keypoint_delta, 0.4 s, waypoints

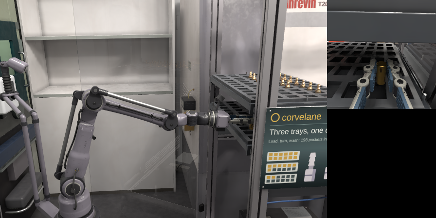R 340 339 1024, 100 6 6, 6 0 -100, 18. Camera 1553, 0 27 96, 100 2 0

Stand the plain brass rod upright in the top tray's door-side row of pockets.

R427462509502499482500499518
